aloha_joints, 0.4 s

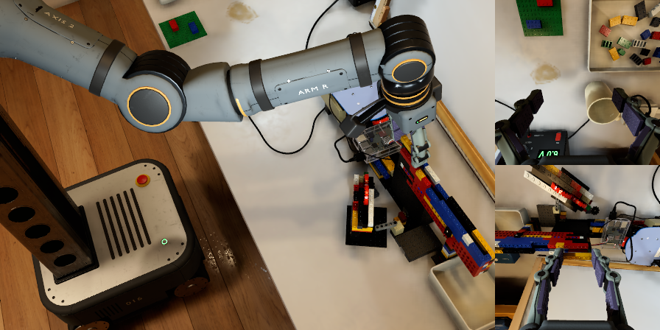R joints 46 33 52 27 -92 -20, 609 -503 181, 18 0 -98, 0 100 0, 46. L joints 25 0 89 0 -114 0, 532 216 137, 0 0 -100, 0 100 0, 106. Torso joints 736. Camera 257 -909 907, 12 55 -83, 92 -38 -11
[0.437, 0.000, 1.556, -0.001, -1.991, 0.000, 1.00, 0.796, 0.584, 0.916, 0.466, -1.614, -0.346, 0.44, 0.736]

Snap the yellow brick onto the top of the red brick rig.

[0.437, 0.000, 1.556, -0.001, -1.991, 0.000, 1.00, 0.799, 0.582, 0.884, 0.463, -1.588, -0.359, 0.28, 0.736]
